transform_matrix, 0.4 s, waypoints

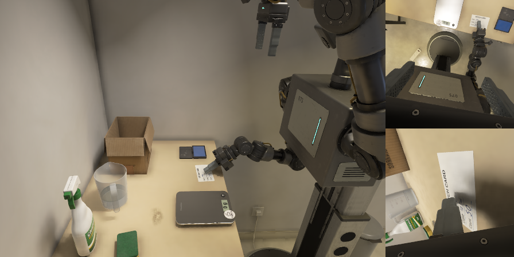R 442 -181 923, 81 14 -57, -56 -10 -82, 0. L 316 -6 1513, 0 0 -100, 0 -100 0, 110. Camera 574 720 1623, -6 -88 -47, -100 5 3
right matrix: 0.171 -0.562 0.809 0.442 -0.985 -0.099 0.139 -0.181 0.002 -0.821 -0.571 0.923; gripper: 0.000
left matrix: 1.000 0.000 0.000 0.316 0.000 -1.000 0.000 -0.006 0.000 0.000 -1.000 1.513; gripper: 0.110

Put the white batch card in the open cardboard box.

right matrix: 0.172 -0.562 0.809 0.433 -0.985 -0.101 0.140 -0.182 0.003 -0.821 -0.571 0.913
left matrix: 1.000 0.000 -0.001 0.317 0.000 -1.000 0.000 -0.006 -0.001 0.000 -1.000 1.513
